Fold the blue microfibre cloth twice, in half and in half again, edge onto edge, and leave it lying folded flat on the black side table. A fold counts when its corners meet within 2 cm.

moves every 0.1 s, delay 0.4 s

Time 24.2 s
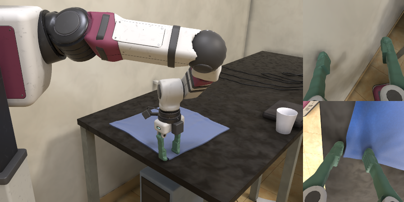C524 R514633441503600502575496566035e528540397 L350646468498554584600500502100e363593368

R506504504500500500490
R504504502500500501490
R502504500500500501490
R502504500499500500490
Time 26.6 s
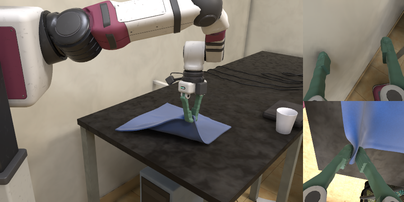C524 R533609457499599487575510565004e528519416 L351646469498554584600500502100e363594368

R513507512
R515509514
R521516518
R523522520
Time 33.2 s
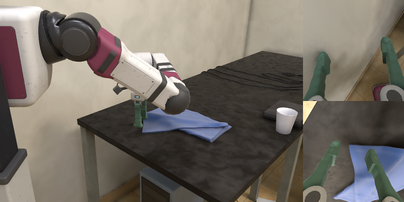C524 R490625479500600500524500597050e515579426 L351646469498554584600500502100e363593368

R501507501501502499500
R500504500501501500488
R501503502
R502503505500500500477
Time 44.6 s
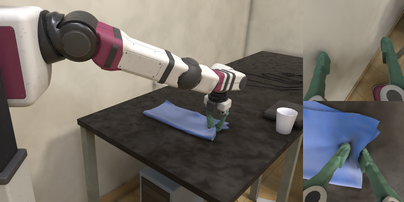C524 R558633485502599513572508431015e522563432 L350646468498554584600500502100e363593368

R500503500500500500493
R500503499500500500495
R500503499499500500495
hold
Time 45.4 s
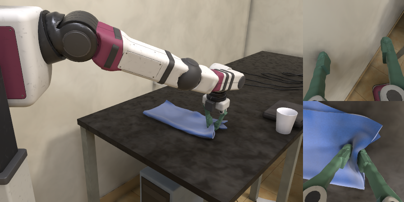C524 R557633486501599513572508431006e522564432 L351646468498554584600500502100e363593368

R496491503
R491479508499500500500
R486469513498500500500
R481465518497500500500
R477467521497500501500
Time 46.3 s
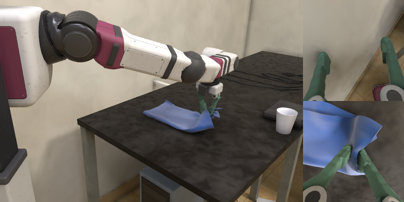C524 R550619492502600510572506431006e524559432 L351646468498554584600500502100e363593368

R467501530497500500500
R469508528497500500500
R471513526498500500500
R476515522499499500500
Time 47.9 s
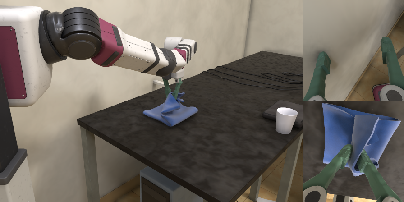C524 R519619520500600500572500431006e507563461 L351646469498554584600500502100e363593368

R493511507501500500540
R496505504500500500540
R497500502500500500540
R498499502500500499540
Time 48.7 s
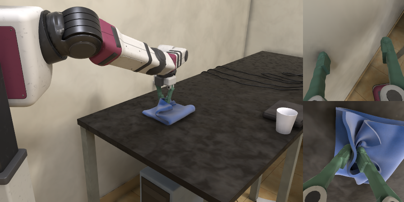C524 R512627526500600501573501431006e500564468 L351646468498554584600500502100e363593368

R487499513502500498500
R486498514503500498500
R484498515503500499500
R486495514503500499500
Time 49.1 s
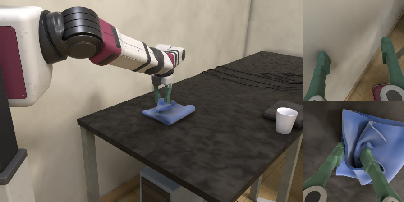C524 R510627529501600502573501431034e498564469 L351646469498554584600500502100e363593368

R488493511
R494495506
R498499502
hold
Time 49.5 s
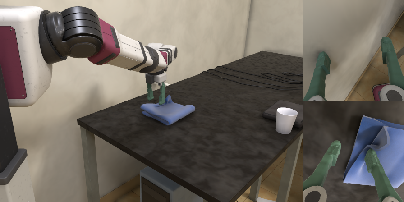C524 R503626535503600506573502431050e494564472 L351646469498554584600500502100e363593368

hold
R500483502
R500467505
R503460507
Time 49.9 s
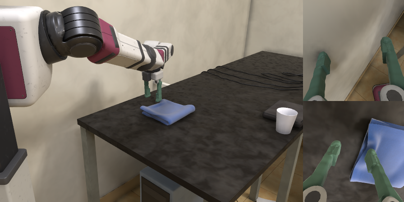C524 R501625537503600507573502431050e492563474 L351646469498554584600500502100e363593368

R508460509501500500500
R512467510502500499500
R513476509503500498500
R509487505
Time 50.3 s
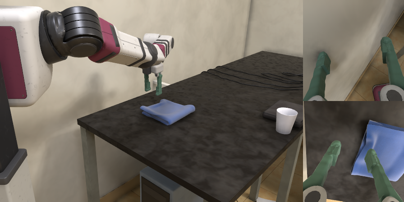C524 R501615539503600508573503431050e493561474 L351646469498554584600500502100e363593368

R503496502501500499500
R500500500
hold
hold
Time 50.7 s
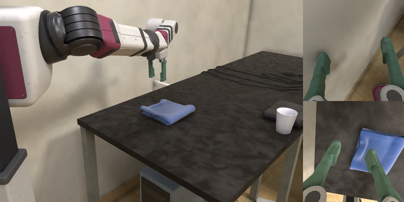C524 R506602543505599511573504431050e494552477 L351646469498554584600500502100e363593368

R499513492498500501500
R498527485496500502500
R497535486497500502500
R498536490498500501500
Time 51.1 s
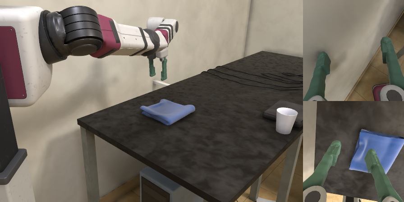C524 R506602543506599511573504431050e495551477 L351646469498554584600500502100e363593368

R499532494500500500500
R499526497502500499500
R499520499502500499500
R499516501503500499500
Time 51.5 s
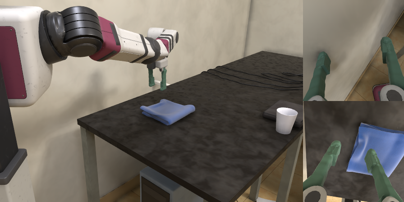C524 R505614538503600507573502431050e495557474 L351646468498554584600500502100e363593368

R499513502503500499500
R499510502502500499500
R498507502502500499500
R498504503502500499500
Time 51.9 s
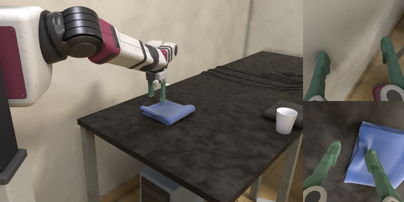C524 R505625537504599509573503431050e494563472 L351646468498554584600500502100e363593368

R497501505502500499500
R496499507503500499500
R496496507
R497491506
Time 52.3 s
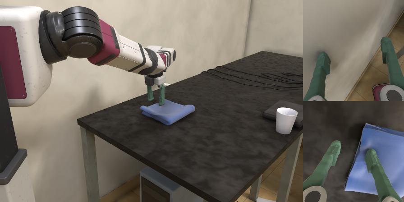C524 R504629537506599512573504431050e493566472 L351646469498554584600500502100e363593368

R498481507
R499472507499500500500
R499463510
R500458512501500500500
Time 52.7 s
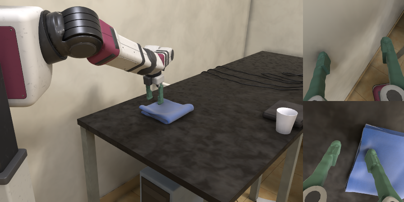C524 R503628540507599515573505432050e492566472 L351646469498554584600500502100e363593368

R501460511
R500468509501500499500
R500482506
R500494502501500500500
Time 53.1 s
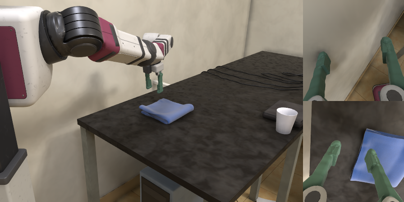C524 R502614544507599515573505432050e492560475 L351646469498554584600500502100e363593368

hold
hold
R500500500
hold
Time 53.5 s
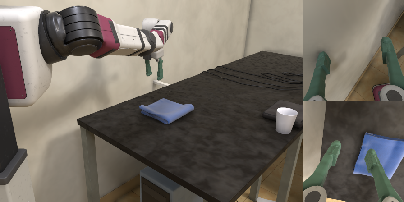C524 R502603547508598517573506432050e492552479 L351646469498554584600500502100e363593368

hold
hold
hold
hold
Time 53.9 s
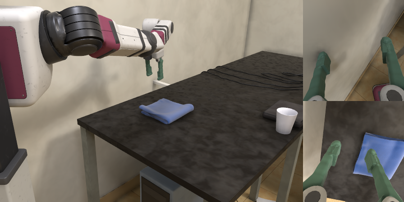C524 R502603547508598517573506432050e492553478 L351646469498554584600500502100e363593368

hold
hold
hold
hold
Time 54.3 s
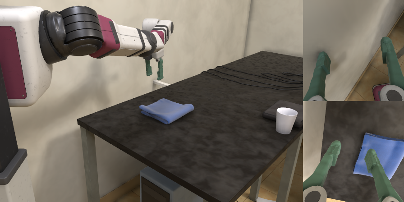C524 R502603547508598517573506432050e492553478 L351646469498554584600500502100e363593368

hold
hold
hold
hold
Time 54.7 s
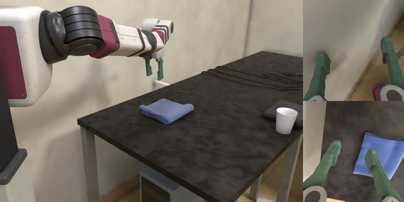C524 R502603547508598517573506432050e492553478 L351646469498554584600500502100e363593368

done
